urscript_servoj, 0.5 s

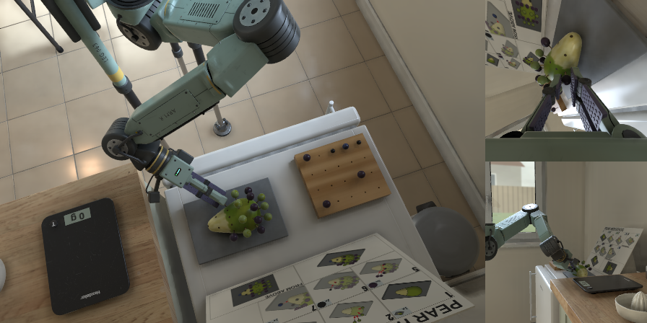R joints -28 116 98 140 117 106 -40, 648 -111 909, 74 37 -56, -55 -15 -82, 15. Torso joints 619. Base. Camera 861 -132 1699, -30 14 -94, 59 81 -6
servoj([-0.4968, 2.0309, 1.7180, 2.4413, 2.0444, 1.8500, -0.6999])
rq_move(222)
set_torso([0.619])
set_base([0.000, 0.000, 0.0000])

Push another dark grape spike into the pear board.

servoj([-0.4969, 2.0286, 1.7236, 2.4367, 2.0520, 1.8434, -0.6965])
rq_move(230)
set_base([0.000, 0.000, -0.0002])
